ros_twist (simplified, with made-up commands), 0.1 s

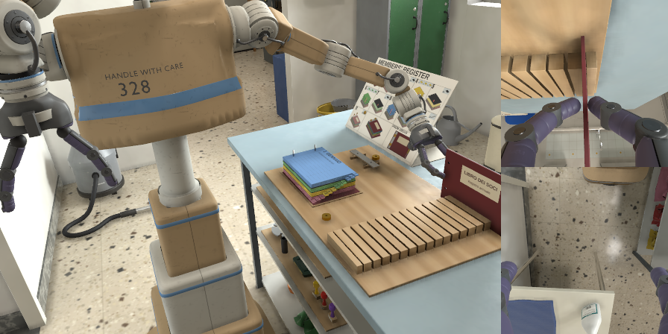R 470 -217 395, 0 0 -100, 0 100 0, 126, tips 0 -74 146, 0 74 147. L 300 694 89, 77 -2 -64, 2 100 0, 6, tips 0 11 146, 0 -11 146. Base. Camera 1078 -103 679, -85 26 -46, 34 93 -10

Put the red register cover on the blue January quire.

right_twist: {linear: {x: 0.000, y: 0.000, z: 0.000}, angular: {x: 0.00, y: 0.00, z: 0.00}}
right_gripper: {position: 0.126}
right_thumb: {thumb_x: 0.000, thumb_y: 0.000, thumb_z: 0.000}
right_index: {index_x: 0.000, index_y: 0.000, index_z: 0.000}
left_twist: {linear: {x: 0.000, y: 0.000, z: 0.000}, angular: {x: 0.00, y: 0.00, z: 0.00}}
left_gripper: {position: 0.000}
left_thumb: {thumb_x: 0.000, thumb_y: -0.060, thumb_z: 0.000}
left_index: {index_x: 0.000, index_y: 0.050, index_z: 0.000}
cmd_vel: {linear: {x: 0.000, y: 0.000}, angular: {z: 0.00}}
